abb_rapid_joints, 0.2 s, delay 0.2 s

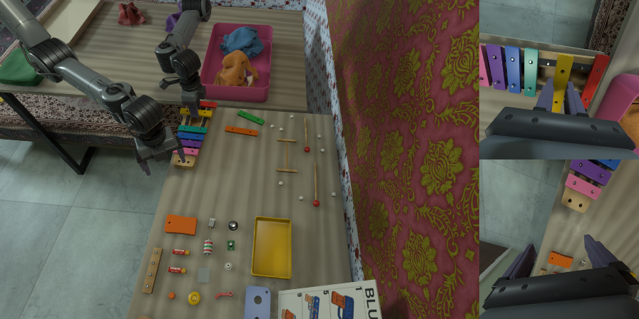R joints 28 -15 -26 66 0 -97 29, 533 32 945, 0 0 -100, 0 100 0, 94. L joints -9 17 -35 112 66 -99 29, 306 195 874, 0 0 -100, -85 53 0, 24. Torso joints 568. Base. Camera 1015 58 1618, -50 22 -84, 41 91 0
T_ROB_R: MoveAbsJ [28.1,-14.9,-25.6,65.9,0.0,-97.4,29.4], vmax, fine, tool0;
T_ROB_R: g_MoveTo 94.0;
T_ROB_L: MoveAbsJ [-9.4,17.3,-34.7,111.5,66.2,-99.3,29.4], vmax, fine, tool0;
T_ROB_L: g_MoveTo 23.9;
Set_torso [568.1];
Set_base [0.0,0.0,0.0];

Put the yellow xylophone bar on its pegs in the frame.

T_ROB_L: MoveAbsJ [-10.7,16.1,-34.0,111.0,66.5,-97.5,28.2], vmax, fine, tool0;
T_ROB_L: g_MoveTo 0.0;
Set_base [0.0,-0.1,0.0];
